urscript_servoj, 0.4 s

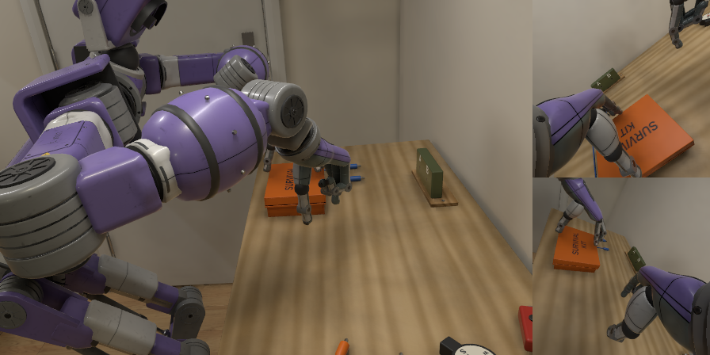R joints 135 97 -95 130 94 -58 -2, 410 -300 103, 0 0 -100, 82 57 0, 39, tips 15 9 124, 15 84 126, 6 43 74, -10 41 66. L joints 118 21 -85 128 50 -92 84, 427 -56 75, 0 0 -100, -94 34 0, 96, tips 15 13 122, 21 -96 127, 4 -102 125, -12 -102 122. Torso joints 309. Base. Camera 230 -919 451, 14 90 -41, 97 -20 -11
servoj([2.3571, 1.6944, -1.6601, 2.2731, 1.6381, -1.0163, -0.0349]) # right
rq_move(151) # right
set_thumb([0.015, 0.009, 0.124]) # right
set_index([0.015, 0.084, 0.126]) # right
set_middle([0.006, 0.043, 0.074]) # right
set_ring([-0.010, 0.041, 0.066]) # right
servoj([2.0560, 0.3667, -1.4901, 2.2311, 0.8662, -1.6094, 1.4678]) # left
rq_move(0) # left
set_thumb([0.015, 0.013, 0.122]) # left
set_index([0.021, -0.096, 0.127]) # left
set_middle([0.004, -0.102, 0.125]) # left
set_ring([-0.012, -0.102, 0.122]) # left
set_torso([0.309])
set_base([0.000, 0.000, 0.0000])

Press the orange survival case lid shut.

set_index([0.015, 0.083, 0.126]) # right
set_middle([0.006, 0.044, 0.074]) # right
servoj([2.0498, 0.3589, -1.4983, 2.2255, 0.8546, -1.6086, 1.4680]) # left
rq_move(32) # left
set_thumb([0.015, 0.002, 0.124]) # left
set_index([0.021, -0.102, 0.125]) # left
set_middle([0.004, -0.093, 0.125]) # left
set_ring([-0.012, -0.094, 0.122]) # left
